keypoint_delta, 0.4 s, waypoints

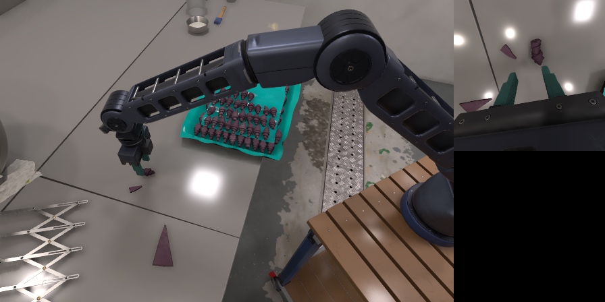R -240 698 480, 1 100 0, 14 0 99, 44. Camera 1630, 2 79 61, 100 -2 0

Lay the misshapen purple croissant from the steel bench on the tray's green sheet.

R488517516498499501498499501
